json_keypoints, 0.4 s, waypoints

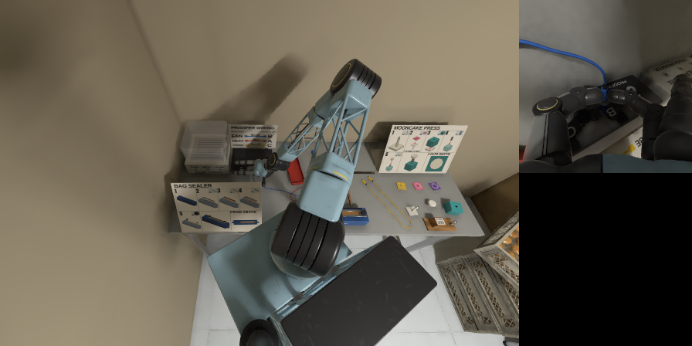R 589 -153 48, 49 26 -83, 45 74 50, 6, tips 0 -17 158, 30 116 164, 0 13 160, -30 119 162. Base. Head -32 57. Camera -1 167 1097, 46 -28 -84, -52 -85 0
{"arm": {"points": [530.1, -184.0, 148.0, 583.4, -162.5, 41.8, 595.3, -143.1, 55.0], "thumb": [0.0, -16.9, 157.8], "index": [30.3, 115.9, 164.5], "middle": [0.0, 12.7, 160.1], "ring": [-30.3, 118.6, 161.7]}, "base": [0.0, 0.0, 0.000], "head": [-0.551, 1.000]}

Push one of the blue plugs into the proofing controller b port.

{"arm": {"points": [531.7, -185.0, 148.7, 586.5, -161.2, 44.1, 595.5, -146.5, 54.1], "thumb": [0.0, -13.4, 155.7], "index": [30.3, 116.2, 164.2], "middle": [0.0, 6.5, 157.2], "ring": [-30.3, 118.7, 161.7]}, "base": [0.2, 0.0, -0.001]}
